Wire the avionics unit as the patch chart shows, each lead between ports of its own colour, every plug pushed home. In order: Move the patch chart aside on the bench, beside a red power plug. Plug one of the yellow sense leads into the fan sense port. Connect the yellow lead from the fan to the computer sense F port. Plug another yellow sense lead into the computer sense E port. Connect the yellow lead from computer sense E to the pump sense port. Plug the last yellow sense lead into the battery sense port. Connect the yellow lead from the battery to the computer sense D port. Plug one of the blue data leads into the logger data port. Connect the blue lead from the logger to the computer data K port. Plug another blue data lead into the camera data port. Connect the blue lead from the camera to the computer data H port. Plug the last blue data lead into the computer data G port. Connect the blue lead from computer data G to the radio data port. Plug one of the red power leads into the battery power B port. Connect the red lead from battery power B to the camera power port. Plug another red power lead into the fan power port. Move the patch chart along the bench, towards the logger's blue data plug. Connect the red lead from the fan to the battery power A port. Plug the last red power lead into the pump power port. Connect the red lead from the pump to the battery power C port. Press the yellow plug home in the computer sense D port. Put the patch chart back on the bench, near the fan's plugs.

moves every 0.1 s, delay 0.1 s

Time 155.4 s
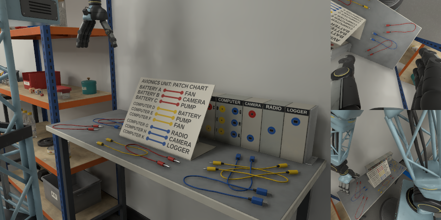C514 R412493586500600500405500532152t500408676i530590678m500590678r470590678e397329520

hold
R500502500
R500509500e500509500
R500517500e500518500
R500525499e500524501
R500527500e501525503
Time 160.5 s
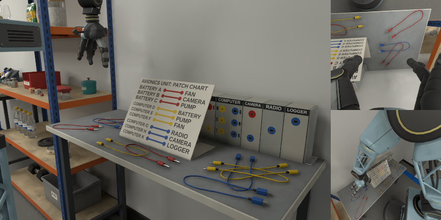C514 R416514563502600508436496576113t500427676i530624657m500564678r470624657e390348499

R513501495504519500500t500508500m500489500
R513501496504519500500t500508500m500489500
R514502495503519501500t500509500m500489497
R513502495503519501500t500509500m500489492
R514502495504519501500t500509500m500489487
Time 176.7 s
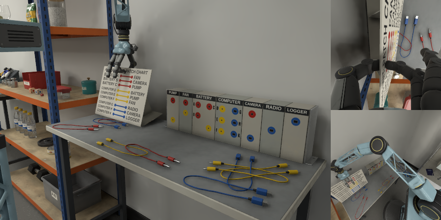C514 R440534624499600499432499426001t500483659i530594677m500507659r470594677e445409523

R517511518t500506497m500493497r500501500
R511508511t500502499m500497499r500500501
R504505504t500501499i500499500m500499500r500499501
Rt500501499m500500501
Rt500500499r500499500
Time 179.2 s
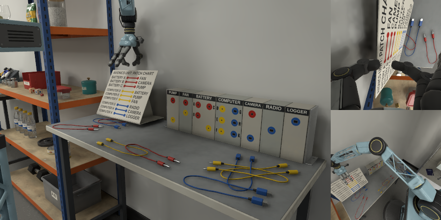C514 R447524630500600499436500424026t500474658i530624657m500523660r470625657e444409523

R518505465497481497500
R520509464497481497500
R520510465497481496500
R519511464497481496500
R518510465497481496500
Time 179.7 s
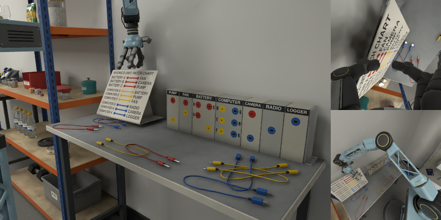C514 R457526613507600496465499406026t500474658i530624657m500524660r470625657e452403513

R519511464498481496500
R519511465498481496500
R519511464498481496500
R519511464499481496500
R519512464499481496500
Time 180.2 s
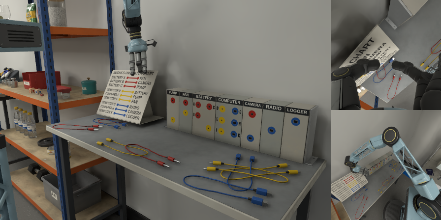C514 R466532594516599497500497400026t500474658i530624657m500524660r470625657e458397501

R519511464499481496500
R519511465500481496500
R519512465500482496500
R519511464500482496500
R519511464501481496500
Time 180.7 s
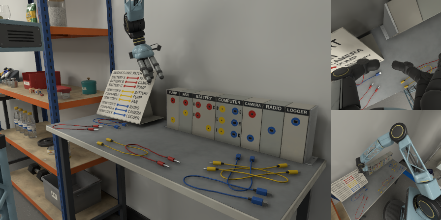C514 R476538576523597503533495406026t500474658i530624657m500524660r470625657e463392489

R519511464501481496500
R520512464501481496500
R520512465502481496500
R520512464502481496500
R519511464502481497500
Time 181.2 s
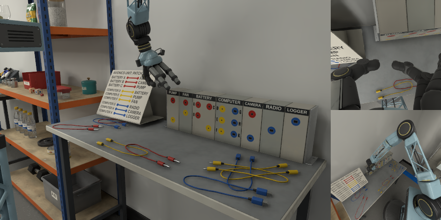C514 R487544558528595514563493423027t500474658i530624657m500524660r470625657e467387475

R519511464503481497500
R519512464503481497500e516505461
R519512464503481497500
R520512465503481498500
R519512464504481498500
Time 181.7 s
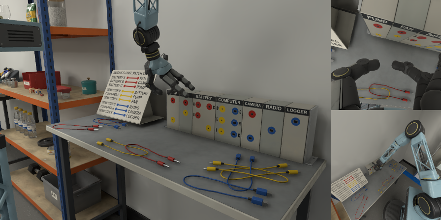C514 R496550540526593528586491449027t500474658i530624657m500524660r470625657e474388458

R519512464504481498500
R520512464504482498500
R521512465504481498500
R520512466504481499500
R520512465505481499500
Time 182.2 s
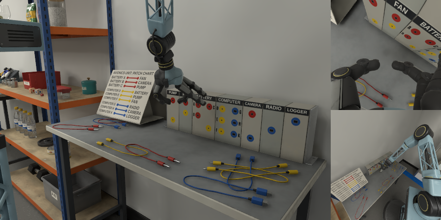C514 R506556522517590541598490481027t500474658i530624657m500524660r470625657e480395435

R520512464505481499500
R521512464504481500500
R520512465504481500500
R520512466504481500500
R520512465505481500500e506522481
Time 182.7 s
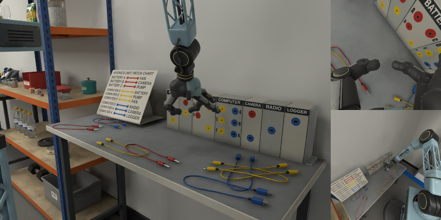C514 R516562504502586551598489515027t500474658i530624657m500524660r470625657e483403418

R521512465504481501500e506522485
R519513467504482501500e507526486
R520513466504482501500e507528487
R518512468504482501500e507528491
R512507480502488501500e505519496
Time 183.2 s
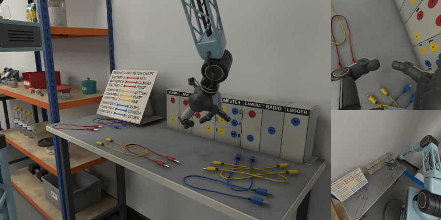C514 R526569486483582555588487546027t500474658i530624657m500524660r470625657e486415409

R504503493
hold
hold
R505494493501494501500t500501500m500499500
R510491485502486501500
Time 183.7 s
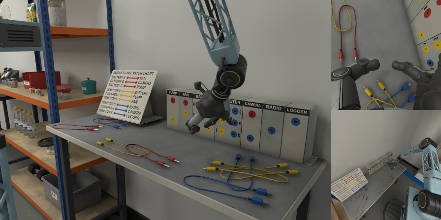C514 R528571481477580555582487555027t500474658i530624657m500524660r470625657e487420408

R514497476503482502500
R515508472503481502500
R517515470503481503500
R517516471502481503500
R516516471502481503500
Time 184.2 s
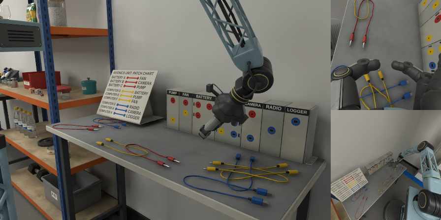C514 R535571469459577549563485576025t500475658i530624657m500523660r470625657e490432408

R516517472502481503500
R516518473502482503500
R515519476501482503500
R511521482501483502500
R506523488501485502500
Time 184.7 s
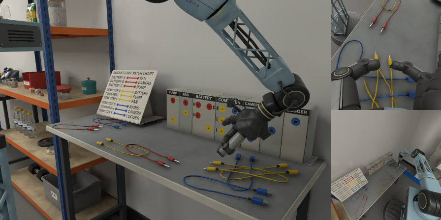C514 R543580454441573536536484592025t500475658i530624657m500523660r470625657e493458415

R502517494500490502500
R500508499499495501500
hold
hold
R487506504500499500500
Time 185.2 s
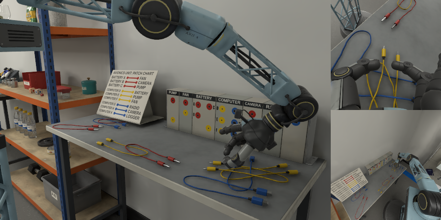C514 R544586450435571527522484596025t500475658i530624657m500523660r470625657e492475423

R475512507500498500500
R474519506
R483523503
R492523502
R497518501
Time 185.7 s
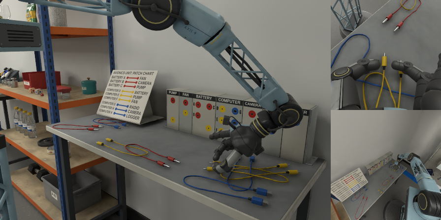C514 R535593452434571526520484597025t500475658i530624657m500523660r470625657e492471421

R499509500
hold
hold
R502502501
R504501501t500500501m500498500
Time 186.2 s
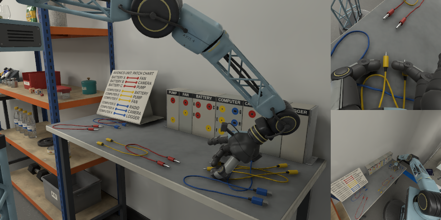C514 R535597452434571525521485597024t500476657i530624657m500523660r470625657e492474422

Rt500503501m500495500
Rm500495500
Rt500503501m500495500
Rt500503501m500495500
R500501501t500503501m500495500
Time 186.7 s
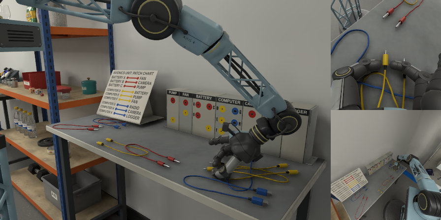C514 R536597453434571525521485597016t500479657i530624657m500518660r470625657e492475423

Rt500503500m500495500
Rt500504500m500495500
Rt500499500m500499500
Rt500506496i500497503m500488492r500498502
Rt500513491i500494505m500477483r500495504
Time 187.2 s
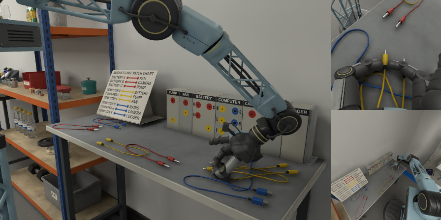C514 R536597453434571525520484597008t500482658i530624657m500513661r470625657e492475423

Rt500519488i500493506m500470477r500491507
Ri500492506r500492506
R500498500t500520487i500492506m500468476r500492506
R500495500i500492506r500492505
R501491500i500492505r500492505
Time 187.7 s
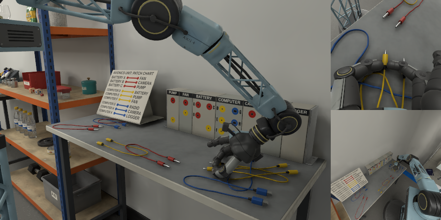C514 R536597453434571526520484597006t500482657i530616664m500512660r470616664e492475422

R503487500t500519488i500492505m500470477r500492505
R505484499t500516490i500492505m500474482r500492505
R506483498t500513492i500492505m500479486r500492505
R505488499t500510495i500491504m500484490r500492504
Ri500492504r500491504
